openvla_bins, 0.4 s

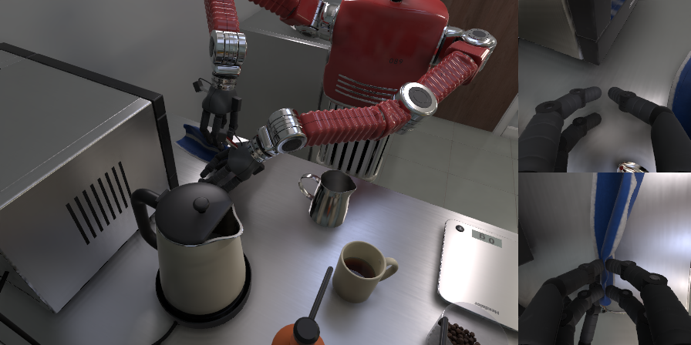R -108 -81 869, -16 82 54, 54 -38 75, 0, tips 18 -6 147, 18 8 147, -18 7 147, -18 -7 148. L -121 22 813, -76 46 46, 5 -66 75, 7, tips 18 11 146, 18 -12 146, -18 -11 147, -18 75 147. Camera 609, 4 -72 -69

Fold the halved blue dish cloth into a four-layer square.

126 127 121 125 126 129 0 128 128 128 128 128 128 128 128 128 128 128 128 128 128 128 128 128 128 13 128 128 128 128 128 128 128 128 128 128 129 127
